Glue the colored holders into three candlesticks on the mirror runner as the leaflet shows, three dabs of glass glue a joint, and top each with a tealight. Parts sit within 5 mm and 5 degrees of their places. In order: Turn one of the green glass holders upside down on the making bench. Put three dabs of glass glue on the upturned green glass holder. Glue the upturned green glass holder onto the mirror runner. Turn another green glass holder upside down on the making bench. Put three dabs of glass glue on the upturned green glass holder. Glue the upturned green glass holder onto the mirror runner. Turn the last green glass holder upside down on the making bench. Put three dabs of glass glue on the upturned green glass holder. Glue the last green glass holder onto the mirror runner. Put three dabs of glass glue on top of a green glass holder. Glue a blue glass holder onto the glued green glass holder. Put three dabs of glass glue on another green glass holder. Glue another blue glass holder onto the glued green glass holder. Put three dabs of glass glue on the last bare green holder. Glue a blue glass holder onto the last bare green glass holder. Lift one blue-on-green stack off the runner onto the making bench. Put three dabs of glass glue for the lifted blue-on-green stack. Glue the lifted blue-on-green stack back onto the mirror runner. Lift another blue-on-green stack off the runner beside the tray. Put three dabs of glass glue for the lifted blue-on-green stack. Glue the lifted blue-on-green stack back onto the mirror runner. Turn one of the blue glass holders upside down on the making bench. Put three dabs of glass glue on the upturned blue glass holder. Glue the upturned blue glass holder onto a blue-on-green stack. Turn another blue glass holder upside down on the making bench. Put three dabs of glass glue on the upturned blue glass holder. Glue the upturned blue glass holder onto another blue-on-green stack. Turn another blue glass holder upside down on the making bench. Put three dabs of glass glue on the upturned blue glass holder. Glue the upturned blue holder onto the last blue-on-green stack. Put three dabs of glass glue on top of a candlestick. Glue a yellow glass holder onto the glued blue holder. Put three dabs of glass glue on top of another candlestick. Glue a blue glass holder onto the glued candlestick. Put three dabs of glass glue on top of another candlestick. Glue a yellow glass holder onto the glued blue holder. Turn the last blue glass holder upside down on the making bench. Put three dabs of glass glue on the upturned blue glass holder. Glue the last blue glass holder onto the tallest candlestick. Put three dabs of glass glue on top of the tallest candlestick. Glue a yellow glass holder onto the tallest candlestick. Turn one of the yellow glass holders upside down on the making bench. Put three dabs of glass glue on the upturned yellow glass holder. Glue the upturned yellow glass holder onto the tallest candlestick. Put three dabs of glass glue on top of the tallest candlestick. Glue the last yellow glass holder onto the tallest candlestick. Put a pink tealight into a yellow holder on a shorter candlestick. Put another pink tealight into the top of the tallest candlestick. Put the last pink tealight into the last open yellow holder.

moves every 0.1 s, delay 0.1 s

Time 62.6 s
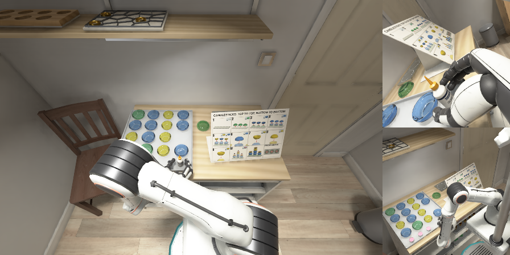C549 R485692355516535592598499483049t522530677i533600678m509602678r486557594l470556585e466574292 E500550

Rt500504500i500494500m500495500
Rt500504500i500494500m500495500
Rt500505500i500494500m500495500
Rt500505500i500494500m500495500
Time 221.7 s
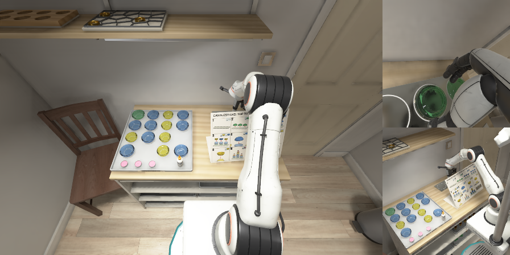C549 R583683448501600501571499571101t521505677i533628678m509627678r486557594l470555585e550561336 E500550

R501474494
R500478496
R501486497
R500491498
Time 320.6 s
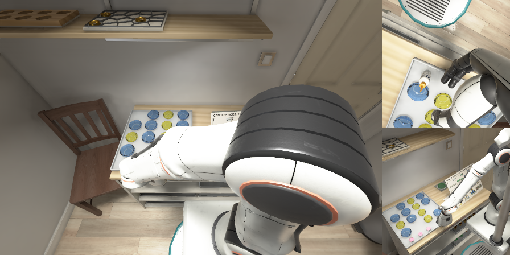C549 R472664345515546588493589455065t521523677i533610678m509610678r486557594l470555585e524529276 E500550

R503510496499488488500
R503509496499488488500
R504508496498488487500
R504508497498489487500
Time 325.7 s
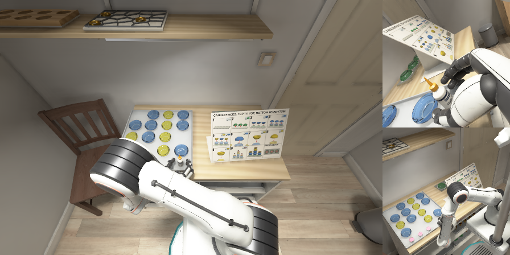C549 R486692355517536592598499482057t522527677i533606678m509605678r486557594l470555585e466573293 E500550

Rt500504500i500496500m500495500
Rt500504500i500496500m500495500
Rt500504500i500496500m500495500
Rt500504500i500496500m500495500
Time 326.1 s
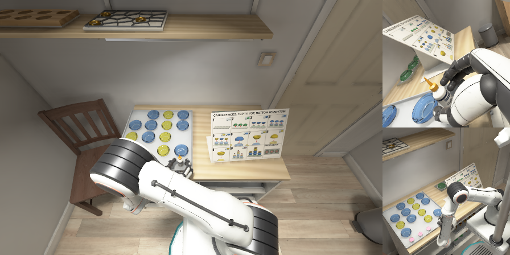C549 R486692355517536592598499482047t522532677i533601678m509599678r486557594l470555585e466573293 E500550

Rt499505500i500496500m500495500
Rt499505500i500496500m500495500
Rt500505500i500496500m500495500
Rt500505500i500496500m500495500
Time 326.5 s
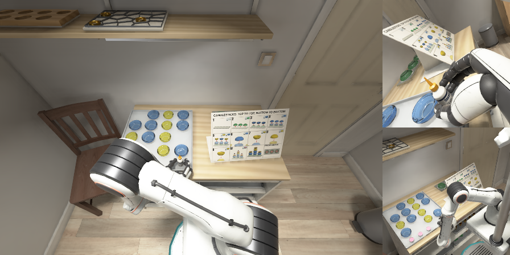C549 R486692355517536592598499482035t521538677i533596678m509593678r486557594l470555585e466573293 E500550

Rt500501500i500496500m500500501
Ri500496501m500501500
Ri500496500
Ri500495500
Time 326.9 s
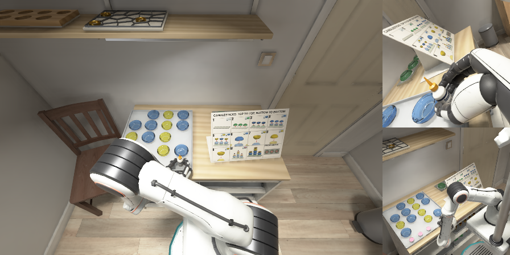C549 R486692355517536592598499482031t521539677i533591678m509591679r486557594l470555585e466573293 E500550

Rt500503499i500498499m500498499
Rt501507498i500497499m500497499r500500498l500500498
Rt501508498m500497499r500500496l501500496
Rr500500496
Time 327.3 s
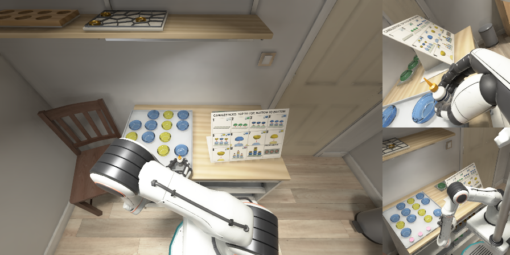C549 R486692355517536592598500482029t521540677i534589678m509591678r486557593l470555584e466573293 E500550

Rt500506499r500500496l501501496
Rr500500496l500501496
Rr500501496
hold
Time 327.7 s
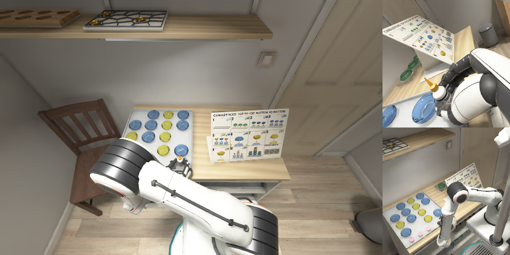C549 R486692355517536592598499482028t521540677i534589678m509591678r486557588l470556579e466573293 E500550

R501496500r499502498l500501498
R501492499
R501485498
R501478498
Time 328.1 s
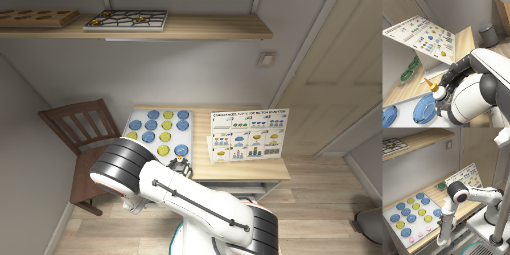C549 R486690355517536592598499482028t521540677i534589678m509591678r486559585l470557576e467572292 E500550

R501474499501501501500
R500474500502502503500
R500479503503504505500
R500486507504507507500
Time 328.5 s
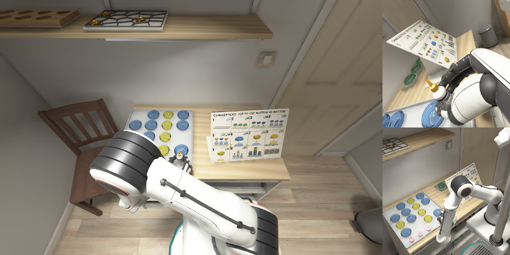C549 R486680355517536592598502481028t521540677i534589678m509591678r486559585l469558576e473563290 E500550

R500492511505510509500
R500495513506511511500
R501496514506511512500t502506499m500497499r500501499
R501496515506511512500
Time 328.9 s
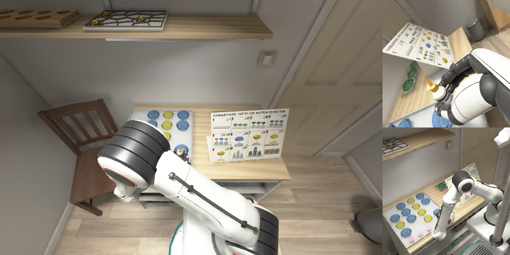C549 R486675359525532591594516469028t521540677i534589678m509591678r486559585l469558576e477559294 E500550

R501496515507511512500
R500495515507511512500
R501494515507511512500
R501494516507511511500
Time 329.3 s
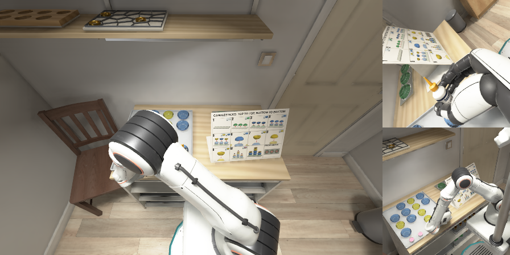C549 R486674365535528589582536456028t522540677i534589678m509591678r486560584l469557576e480558299 E500550

R502494516507512511500
R502494517507511511500
R503494517507511510500
R503494517508512509500
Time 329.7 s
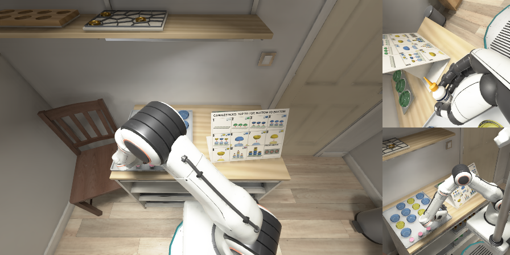C549 R487671373546525585566555448028t522540677i534589678m509591678r486560584l469557576e484557303 E500550

R504493517508512510500
R505493518508512510500
R504492518509511509500
R504493519509512508500
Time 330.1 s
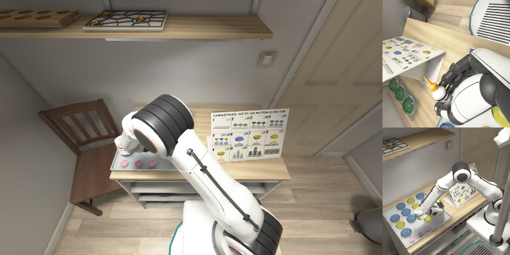C549 R489668380558523578547569445028t522540677i534589678m509591678r486560584l469557576e488557308 E500550

R505493518509512508500
R506493518509512507500
R507493519509513507500
R508494520510513507500
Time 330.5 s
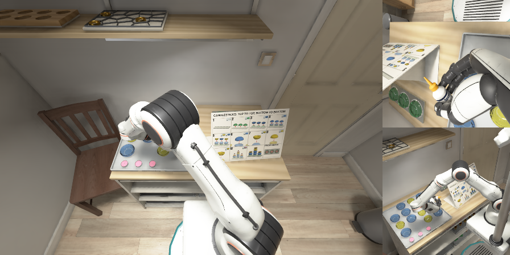C549 R491665388570520568527581448028t522541677i534589678m509591678r486560584l469557576e490558313 E500550

R509494519510512506500
R509494518510512505500
R509494518510513505500
R510495517510514505500
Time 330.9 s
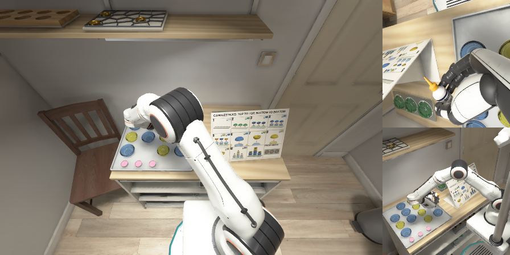C549 R495663396581518556510590457028t522541677i534589678m509591678r486560584l469557576e493560318 E500550

R511496517510513504500
R512498516510513503500
R513498517511513503500
R514498516510513502500
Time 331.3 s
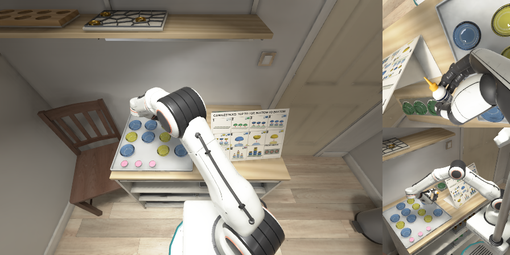C549 R500662403591516539496596471028t522541677i534589678m509591678r486560584l469557576e495564324 E500550

R515498516510513502500
R516499516511513501500
R516500515511514501500t500505499i499497499
R516501514510514501500
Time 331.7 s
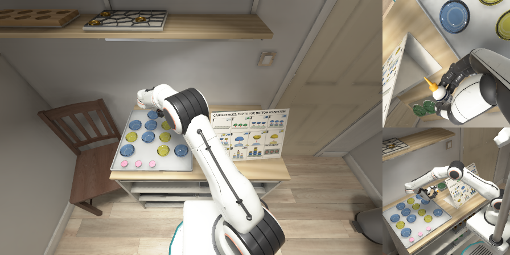C549 R507661410597514522489599488028t522541677i534589678m509591678r486560584l469557576e498569330 E500550

R517501513511513500500
R519503513511513499500
R520504512511513499500
R520505512511513499500
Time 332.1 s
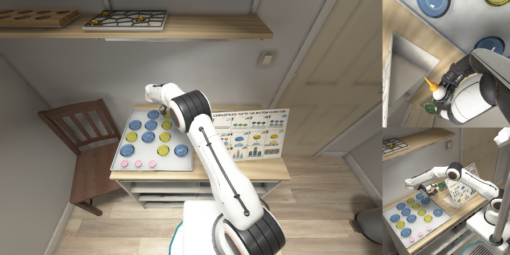C549 R514662415599512502488599506028t522541677i534589678m509591678r486560584l469557576e501575336 E500550

R522505512511513498500
R523505511511512498500
R525506512512512498500
R525507511512512497500
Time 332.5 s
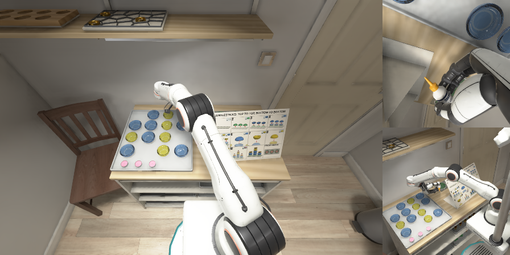C549 R523665419598511483494597525028t522541677i534589678m509591678r486560584l469557576e505582341 E500550

R527508512512511497500
R529507513512511497500
R533507513513511496500
R536508513513510496500
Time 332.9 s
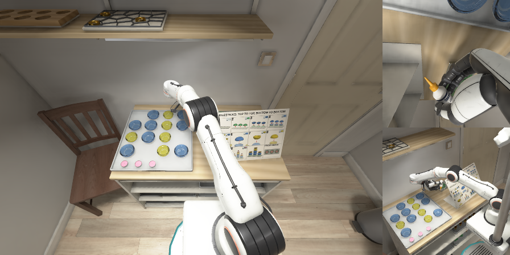C549 R534668424594511467504591542028t522541677i534589678m509591678r486560584l469557576e510589346 E500550

R539508515514509496500
R541507516514508496500
R545505517514507496500
R549503517514505496500
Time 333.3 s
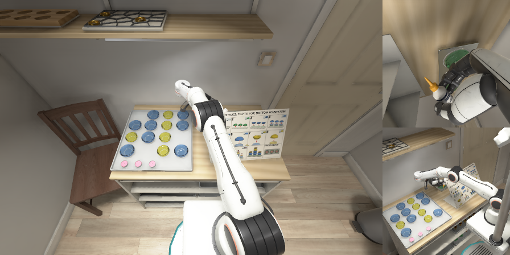C549 R550672430588514454518579558028t522541677i534589678m509591678r486560584l469557576e517595350 E500550

R551500519514503496500
R551499520514501497500
R551497520513499498500
R551495519513498499500
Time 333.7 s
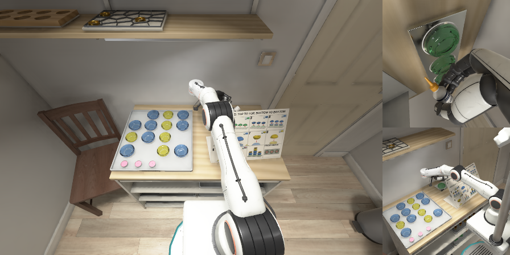C549 R572674438585519451527564572028t522541677i534589678m509591678r486560584l469557576e526597353 E500550

R550492519513497500500
R549491519512495501500
R549489520512493502500
R548489518512493503500
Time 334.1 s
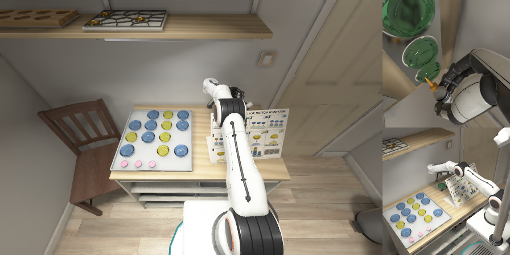C549 R594671447586527458525550583028t522540677i534589678m509591678r486560584l469557576e536593353 E500550

R548488517513492504500
R545490514512491505500
R537494511510492505500
R526500507507494504500t499505499
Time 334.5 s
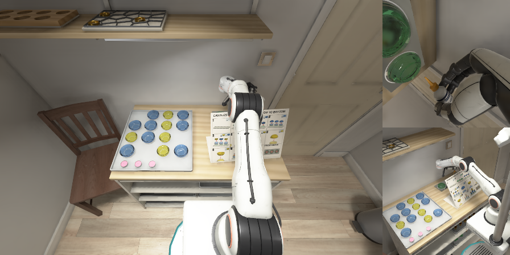C549 R614668455588538472515536592028t522540677i534589678m509591678r486560584l469557576e547585350 E500550

R515508504505495503500
R506513501
R502514500
R500513500
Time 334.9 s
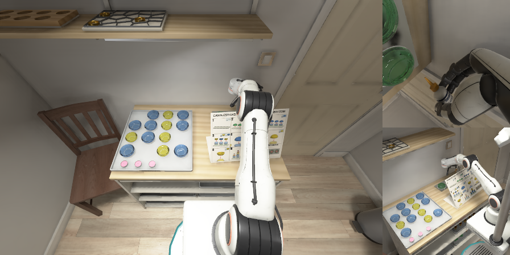C549 R622672458588544480508529595028t521540677i533589678m509591678r486560584l469557576e552584349 E500550

R499509499
R499504499
hold
R500500499
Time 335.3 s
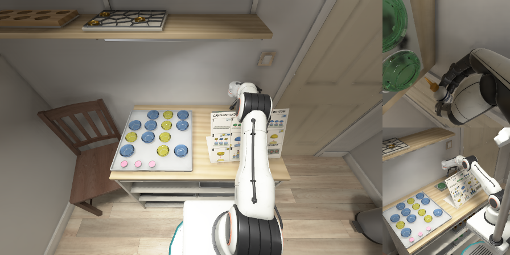C549 R622676458588543480507529595028t521540677i533589678m509591678r486560584l469557576e552586350 E500550

hold
hold
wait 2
R499498499
hold
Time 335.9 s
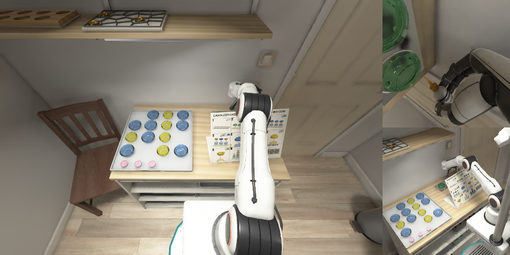C549 R622677458588543480507529595028t521540677i533589678m509591678r486560584l469557576e552586350 E500550

R499498498
R499499498
hold
hold
R501501499500501499500
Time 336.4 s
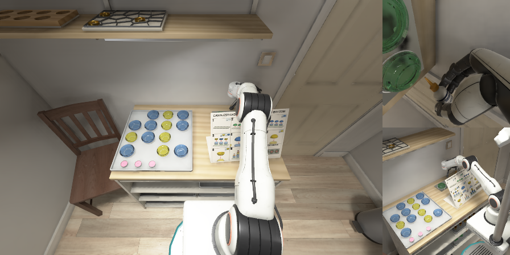C549 R622676458588543480507529595028t521540677i533589678m509591678r486560584l469557576e552586350 E500550

R501502499
R500504499501500498500
R500504499501500497500
R500506499500500497500
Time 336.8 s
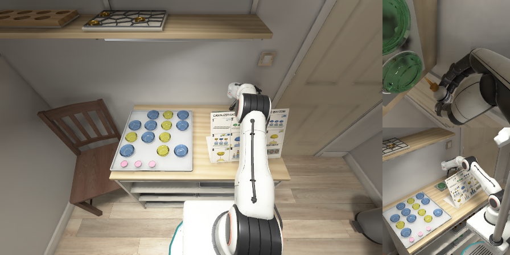C549 R622678458588542480508529595028t521540677i533589678m509591678r486560584l469557576e552587350 E500550

R500507499500500497500
R500506499
R500504499500500499500
R500501499
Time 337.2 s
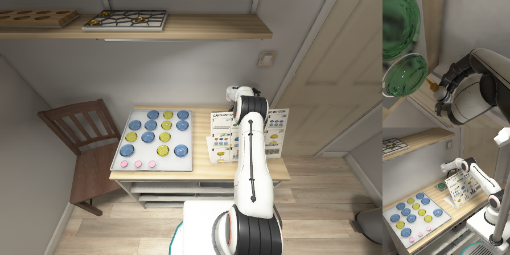C549 R622681458590539480509528595028t521540677i533589678m509591678r486560584l469557576e551591351 E500550

R499501498
hold
hold
hold
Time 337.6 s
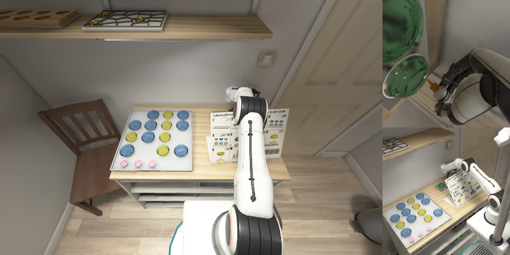C549 R622681458590538480510528595028t521540677i533589678m509591678r486560584l469557576e551591352 E500550

Rt501509498i500496499m499495498
Rt502513497i499495499m499493497r500500498l500501499
Rr500501497l500501498
Ri499495499r500501497l500501497
Rr500501497
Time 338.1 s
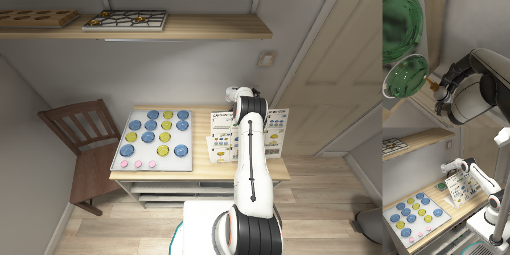C549 R622681458590539480510528595027t521541677i533589678m509590677r486560582l469558574e551591352 E500550

hold
hold
R500496499t501510498m500495498l500501500
R499494498t501509498i500496499
R497493493t500508498i500497499m500496499
